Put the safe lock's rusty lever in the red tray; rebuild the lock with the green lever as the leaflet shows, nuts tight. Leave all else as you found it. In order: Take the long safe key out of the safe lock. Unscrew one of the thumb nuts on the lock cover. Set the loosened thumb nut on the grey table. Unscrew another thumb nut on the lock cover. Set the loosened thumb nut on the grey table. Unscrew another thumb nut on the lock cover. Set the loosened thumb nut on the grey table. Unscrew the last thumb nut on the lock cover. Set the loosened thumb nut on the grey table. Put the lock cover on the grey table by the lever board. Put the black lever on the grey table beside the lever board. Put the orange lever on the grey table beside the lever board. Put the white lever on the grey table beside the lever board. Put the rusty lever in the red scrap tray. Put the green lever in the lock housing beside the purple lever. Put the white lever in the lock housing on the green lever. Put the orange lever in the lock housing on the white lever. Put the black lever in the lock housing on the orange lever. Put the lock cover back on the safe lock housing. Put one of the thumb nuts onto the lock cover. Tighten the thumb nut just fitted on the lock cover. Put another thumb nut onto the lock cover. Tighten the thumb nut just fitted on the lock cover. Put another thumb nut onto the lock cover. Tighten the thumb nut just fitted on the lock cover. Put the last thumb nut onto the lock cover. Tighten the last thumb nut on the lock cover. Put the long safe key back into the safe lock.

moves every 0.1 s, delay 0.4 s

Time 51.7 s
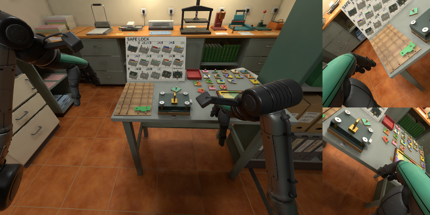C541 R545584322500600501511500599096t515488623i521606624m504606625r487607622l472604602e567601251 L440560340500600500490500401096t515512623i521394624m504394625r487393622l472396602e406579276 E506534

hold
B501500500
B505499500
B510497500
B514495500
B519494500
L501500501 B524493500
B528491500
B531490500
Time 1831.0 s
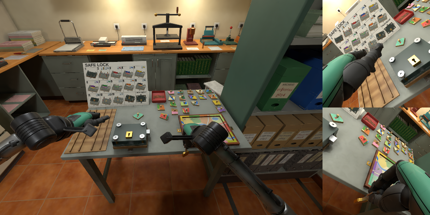C539 R525611329499600507500493600000t515541624i522553626m504554625r488548622l472550609e585600254 L437598332500598517500517402000t565404579i523420605m505416611r487422606l468431591e381572239 E500536

B541512499
B538511500
B534510500
B528509500
B522507499
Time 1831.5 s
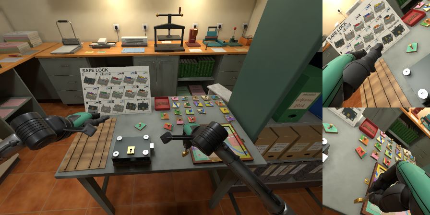C539 R525611329500600507500493600000t515541624i522553626m504554625r488548622l472550609e585600254 L437598332500599517500517401000t565404579i523420605m505416611r487422606l468431591e381572238 E500536

B516504500
B509502500
hold
hold
hold
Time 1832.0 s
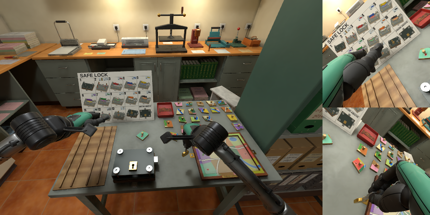C539 R525611329500600507500493600000t515541624i522553626m504554625r488548622l472550609e585600252 L437598332500599517500517401000t565404579i523420605m505416611r487422606l468431591e382572236 E500536

hold
hold
hold
hold
hold
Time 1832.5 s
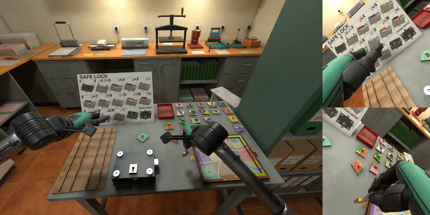C539 R525611329499600507500493600000t515541624i522553626m504554625r488548622l472550609e585600253 L437598332500598517500517402000t565404579i523420605m505416611r487422606l468431591e382572237 E500536

R499500500500501500500
R498502501500503500500
R497504501500504500500
R497505500500506500500
R497505500500507500500
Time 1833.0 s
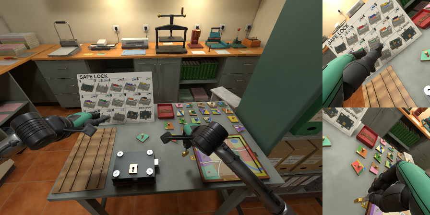C539 R525611329499600507501493600000t515541624i522553626m504554625r488548622l472550609e585600252 L437598332500598517500517402000t565404579i523420605m505416611r487422606l468431591e382572236 E500536

R496506500500507500500
R496506501500508500500
R496506501500508500500
R495506501500508500500
R495506501500508500500
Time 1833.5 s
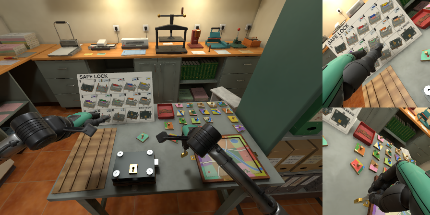C539 R524614330500600507510493599000t515541624i522553626m504554625r488548622l472550609e581602252 L437598332500599517500517401000t565404579i523420605m505416611r487422606l468431591e382572236 E500536

R496506501499508500500
R496505501500508500500
R496506501500508500500
R496506501500508499500
R496506501500507499500
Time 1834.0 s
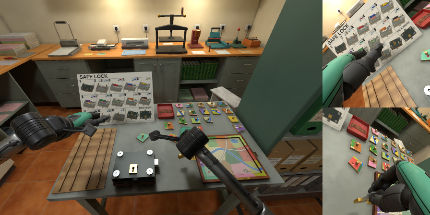C539 R521617330501600507525493597000t515541624i522553626m504554625r488548622l472550609e575604253 L437598332500598517500517402000t565404579i523420605m505416611r487422606l468431591e382572236 E500536

R496506501500507500500
R497506502500507500500
R497505502500507500500
R498505501500506500500
R499505500500504500500
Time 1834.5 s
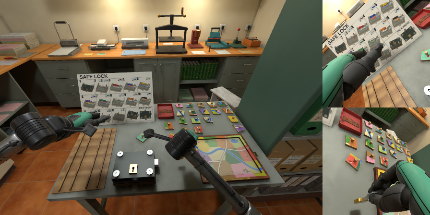C539 R519621331502600506538494592000t515541624i522553626m504554625r488548622l472550609e569605254 L437598332500598517500517402000t565404579i523420605m505416611r487422606l468431591e382572236 E500536

R499506499500503500500
R500507500500503500500
R500507500500503500500
R500506500500502500500
R500503499500501500500
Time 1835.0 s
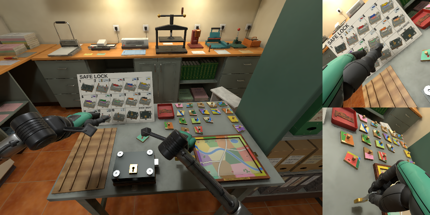C539 R518624331503600506548494588000t515541624i522553626m504554625r488548622l472550609e566605254 L437598332500599517500517401000t565404579i523420605m505416611r487422606l468431591e382572236 E500536

hold
hold
hold
Lt502503502i500499502
Lt511521514i499494511m500497503r500499502
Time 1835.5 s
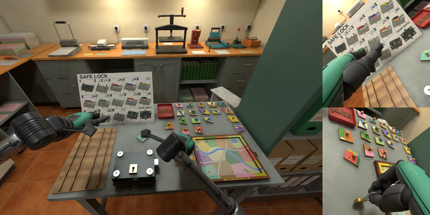C539 R518627331503600505551494586000t515541624i522553626m504554625r488548622l472550609e565606253 L437598332500599517500517401000t565404579i523420605m505416611r487422606l468431591e382572236 E500536

Lt506552533i498484519m500491509r500492508l501495507
Lt479579541i498481516m500484512r501482513l502482513
Lt444585529i499484506m500484509r501480512l503471511
Lt450555512i499495501m500491504r501484507l503472502
Lt468524500i500498500m500495501l502485498
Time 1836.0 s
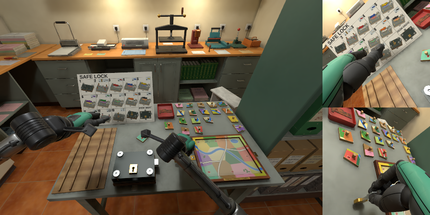C539 R518627331503600506551494586000t515541624i522553626m504554625r488548622l472550609e565606253 L437598332500599517500517401000t572416588i523415613m505413613r487420607l468431592e382572236 E500536

Lt488511497i500498500m500497501r500496500l501497499
Lt493507498r500497500l501500501
hold
Rt502511496i499491496 Lt498501500i500501500m500501500r499500500l501500501
R500498500500500502500t502514494i498489495 L501500500500500498500r500501500l500499500
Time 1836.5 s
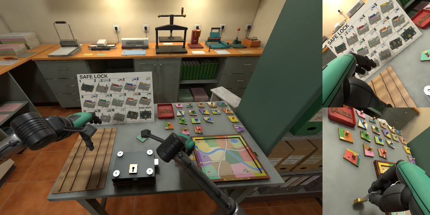C539 R518627331503600506551494586000t515541624i522553626m504554625r488548622l472550609e565606253 L437598332500598517500517402096t520506625i521396625m504395625r488396622l471397602e382572236 E500536

R500497500500500503500m501497498 L503500500499500496500t500498501i500501500m500503500r500502500l500501500
R501495500500500504500t503514494i498488495m501496498r500499500l500499500 L504499500499500494500
R501494500500500505500t504514495i499489496 L505499500499501493500t500496501i500499499m500502500r500502500
R502493500500500506500 L505500500499501491500t500497501i500497499r500503500l500501501
R501492500500500507500 L505501500499501490500t500492502i500499500m500503500r500505500l500503502
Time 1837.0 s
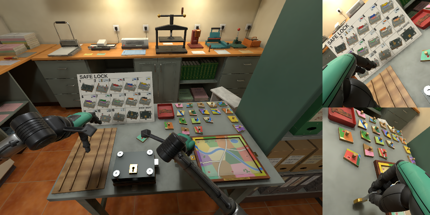C539 R518626331501600506551495586000t514542624i521553626m504554625r488548622l472550609e565606253 L437598332502599517500517401096t515512623i521399626m504394625r487394622l472397603e382572236 E500536

R502491501500500507500e505500499 L506500500499501489500t500497500i500499499m500505500l500501501
R501491500500500508500 L507500499498501489500t500497500i500499499m500505500r500505500l500501501
R502490500500500509500 L507500500498501488500t500499499i500501499m500505500l500501501
R502490500500500509500 L507501500498501487500t500497499i500503499m500505500r500505500l500503501
R502490500500500509500 L508501500498501486500t500496500i500504500m500505500r500504500l500503502
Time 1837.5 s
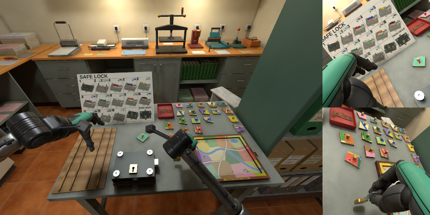C539 R518623331491599505551500586000t514542624i520553626m504554625r488547622l472549609e567606251 L440599332517597515501515401090t515505625i521401626m504398625r487399622l472400604e382574233 E500536

R501490500500500510500 L509500500498501486500t500495500i500505500m500505500r500505500l500505502
R501490500500500510500 L509501501498501485500t500495500i500505500m500505500r500504500l500504502
R501489501500500510500 L509501501498501485500t500495500i500504500m499505500r500505500l500504502
R502489501500500510500 L508501500498501485500t500495500i500505500m499505500r500505500l500505502
R502489500500500511500 L508501500498501485500t500495500i500505500m500505500r500505500l500505501
